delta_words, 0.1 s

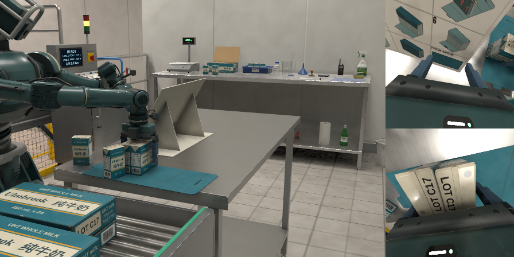R -186 425 1381, 0 100 0, 91 0 -41, 110. L -230 313 1672, 61 77 -19, -30 0 -95, 78. Base. Camera 471, 0 23 97, 100 0 0

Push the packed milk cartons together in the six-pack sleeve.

R left 7 near 19 ccw 1 L right 0 B500500500
